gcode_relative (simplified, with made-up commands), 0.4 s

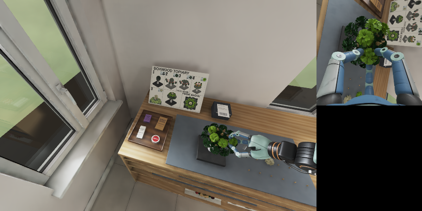R 404 -42 1006, 44 54 -72, 90 -27 35, 30, tips 0 -23 146, 19 11 147, -20 12 146. Base. Head 15 48. Camera 44 230 1570, 65 17 -74, 26 -97 0

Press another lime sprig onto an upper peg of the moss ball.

G91 G1 X1.2 Y2.0 Z-2.8 A0.0 B0.0 C0.0 S14.9
